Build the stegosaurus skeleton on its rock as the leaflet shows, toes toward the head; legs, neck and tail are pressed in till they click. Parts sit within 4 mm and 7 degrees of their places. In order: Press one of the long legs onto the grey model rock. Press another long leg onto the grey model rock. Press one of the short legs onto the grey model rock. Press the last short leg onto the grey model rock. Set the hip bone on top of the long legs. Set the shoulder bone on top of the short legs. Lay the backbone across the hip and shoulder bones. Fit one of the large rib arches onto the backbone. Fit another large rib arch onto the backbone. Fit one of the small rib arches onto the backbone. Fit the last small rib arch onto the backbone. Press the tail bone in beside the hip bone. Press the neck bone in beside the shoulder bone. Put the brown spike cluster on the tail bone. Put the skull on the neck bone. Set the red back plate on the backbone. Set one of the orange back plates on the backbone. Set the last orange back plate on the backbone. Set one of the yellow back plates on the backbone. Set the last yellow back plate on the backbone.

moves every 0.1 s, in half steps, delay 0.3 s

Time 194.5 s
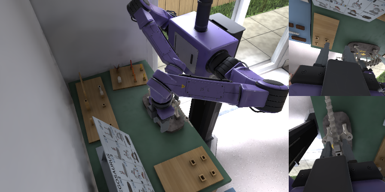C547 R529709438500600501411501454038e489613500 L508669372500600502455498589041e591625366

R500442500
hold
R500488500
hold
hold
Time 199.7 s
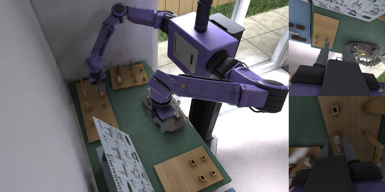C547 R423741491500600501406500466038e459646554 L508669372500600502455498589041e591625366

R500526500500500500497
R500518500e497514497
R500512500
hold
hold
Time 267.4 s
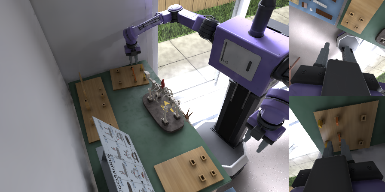C547 R474726537501600502402501478024e544663580 L586669349500600502442498581041e670625356

R496552510
R499546504
R500540503
R501536501
R500530500
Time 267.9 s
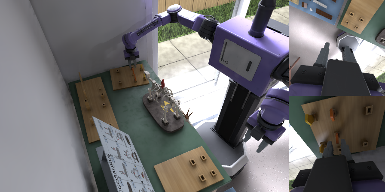C547 R472738542500600501402501480024e543663580 L586669349500600502442498581041e670625356

R501522499
R499516499
hold
R500504500
hold
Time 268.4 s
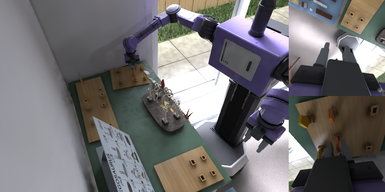C547 R472745542500600501402500480024e541662579 L586669349500600502442498581041e670625356

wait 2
R500500500500500500503
hold
R500500500500500500491
hold
R499498499
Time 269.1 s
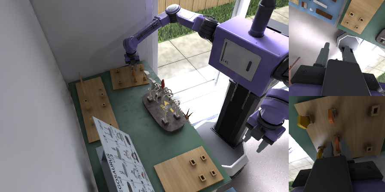C547 R472745542500600501402500480025e541662579 L586669349500600502442498581041e670625356

hold
R499500499500500500492
R500500500
hold
hold
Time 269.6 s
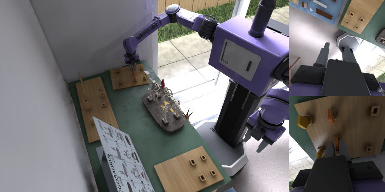C547 R471745542500600501402500479007e541662579 L586669349500600502442498581041e670625356

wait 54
R500498500
R500494500
R500488500
R500482500
R500472500
R500462497
R500448494
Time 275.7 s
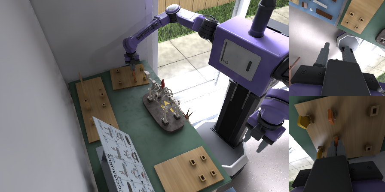C547 R471744542500600501402500480007e541662579 L586669349500600502442498581041e670625356

R501436490
R503424480
R506418469500498500500
R512418449500496500500
R517422432501492499500
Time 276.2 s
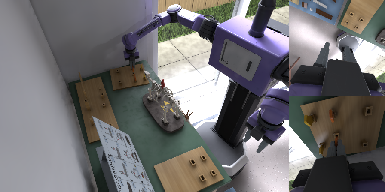C547 R471735541500600501402500480007e543663580 L586669349500600502442498581041e670625356

R523426415501490499500
R526430404501488499500
R528432397499486499500
R529436393499486499500
R530438391499486499500
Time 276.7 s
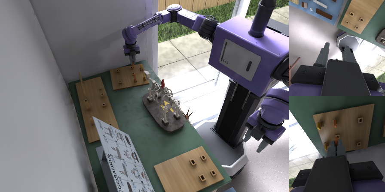C547 R474719529500600501403500475007e540661578 L586669349500600502442498581041e670625356

R535442390500488500500
R538448390500488500500
R543456390500490500500
R547464391499490499500
R550470391499492499500
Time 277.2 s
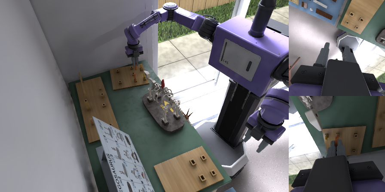C547 R480706507500600501406500467007e531654571 L586669349500600502442498581041e670625356

R550474391499492499500
R553476391
R555476390500494500500
R555476390500494500500
R553474389500492500500e468458416
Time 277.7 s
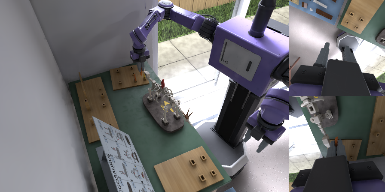C547 R489700488500600501408501461007e525647562 L586669349500600502442498581041e670625356

R553474389499492499500
R553476391499492499500
R556478397497494500500
R556480417497494500500
R558484440e496480450
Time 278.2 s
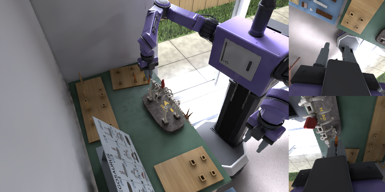C547 R500694463500600502410501457007e517635542 L586669349500600502442498581041e670625356

R557490469
R557494495
R555500510
R551504517
R541510516
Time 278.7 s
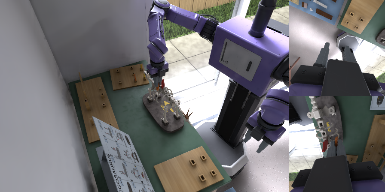C547 R510691449500600501411501454007e516631532 L586669349500600502442498581041e670625356

R528514512
R516516507
R507518504
R503514503
R501510501
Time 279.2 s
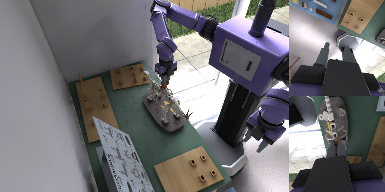C547 R520692452500600501411500454007e517630535 L586669349500600502442498581041e670625356

hold
hold
hold
R500504500
R500508500
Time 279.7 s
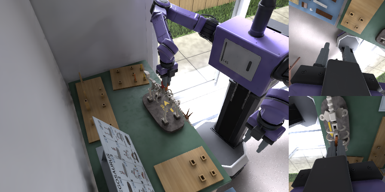C547 R521695452500600501411501454007e516631535 L586669349500600502442498581041e670625356

R501512501
R500514500
R500516500e496512499
R500516500
R500516500
R500514500
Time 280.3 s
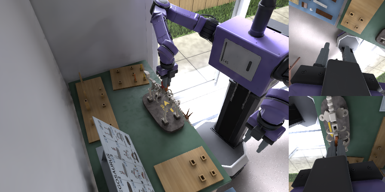C547 R521696452500600501411501454007e516631535 L586669349500600502442498581041e670625356

R500512500
R501510501
hold
hold
hold
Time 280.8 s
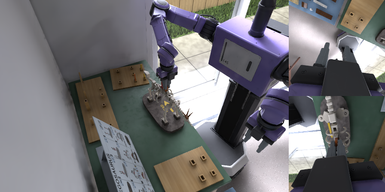C547 R521699452500600501411501454007e515633535 L586669349500600502442498581041e670625356

hold
hold
R500502500500500500508
hold
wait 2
R500498500500500500508
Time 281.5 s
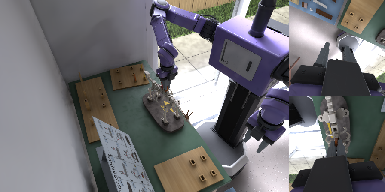C547 R521700452500600501411500454015e515634535 L586669349500600502442498581041e670625356

R500496500
R500488500
R500478500
R499466501
R499456504
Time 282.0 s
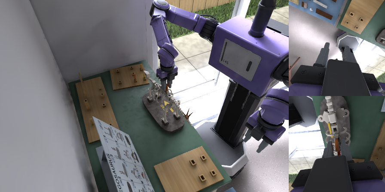C547 R521700452500600501411500454023e515634535 L586669349500600502442498581041e670625356

R497452506500500500504
R497454506
R497466506501500499497e503494506
hold
hold
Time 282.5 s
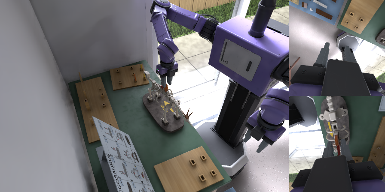C547 R521694453500600501411500454027e517631536 L586669349500600502442498581041e670625356

hold
hold
hold
hold
R494500508
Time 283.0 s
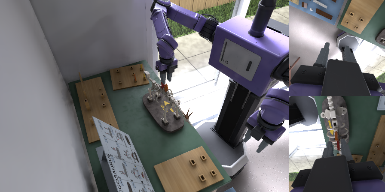C547 R520689453500600501411501454024e517630536 L586669349500600502442498581041e670625356

R486500517
R474500534
R463500551500502500500
R451502568
R441502580500504500500
R434508587500506500500
R431512590501506501500e522548574
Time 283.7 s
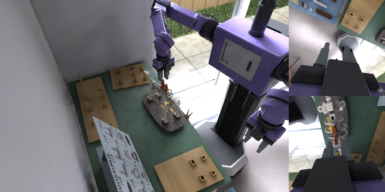C547 R516689459501600501411501454024e518631541 L586669349500600502442498581041e670625356

R433522591501508501500
R433532594501510501500
R433544597501512501500
R431552599501514501500
R433558600501514501500
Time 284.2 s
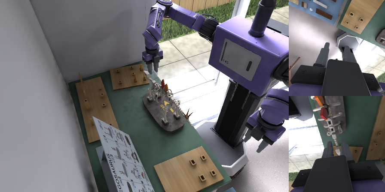C547 R502692478500600501409501458024e523642558 L586669349500600502442498581041e670625356

R434560599501514501500
R439562597500514500500
R443566596500514500500
R448572593501514501500
R453578589501512501500
